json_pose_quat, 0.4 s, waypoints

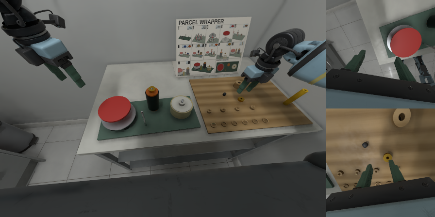R 544 -424 88, 0 0 -100, 16 -99 0, 42. L 509 274 223, 0 0 -100, -47 -88 0, 76. Base. Head -5 54. Camera 201 -6 457, 58 -5 -81, -8 -100 0
{"right": {"position": [0.544, -0.424, 0.088], "rotation": [0.002, -0.997, -0.081, 0.001], "gripper": 0.042}, "left": {"position": [0.509, 0.274, 0.223], "rotation": [0.001, -0.970, 0.243, 0.001], "gripper": 0.076}, "base": [0.000, 0.000, 0.000], "head": [-0.080, 0.949]}

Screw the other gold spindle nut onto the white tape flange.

{"right": {"position": [0.543, -0.445, 0.039], "rotation": [0.001, -0.996, -0.087, -0.002]}}
